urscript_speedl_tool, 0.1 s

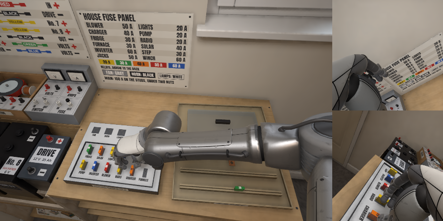R -139 620 293, -7 100 -3, -99 -7 13, 20, tips 16 32 134, 25 69 136, 7 68 135, -11 43 71. L -246 92 437, 0 100 0, -2 0 -100, 104, tips 9 10 133, 25 -112 135, 7 -113 135, -11 -113 131. Base. Camera 711, -2 76 65, 100 3 0

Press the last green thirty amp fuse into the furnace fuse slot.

speedl(in_tool([0.003, -0.030, -0.011, 0.08, 0.00, 0.18]), a=5) # right
rq_move(201) # right
set_thumb([0.000, 0.000, 0.000]) # right
set_index([0.000, 0.000, 0.000]) # right
set_middle([0.000, 0.000, 0.000]) # right
set_ring([0.000, 0.000, 0.000]) # right
speedl(in_tool([0.000, 0.000, 0.000, 0.00, 0.00, 0.00]), a=5) # left
rq_move(0) # left
set_thumb([0.000, 0.000, 0.000]) # left
set_index([0.000, 0.000, 0.000]) # left
set_middle([0.000, 0.000, 0.000]) # left
set_ring([0.000, 0.000, 0.000]) # left
set_base([0.000, 0.000, 0.00])
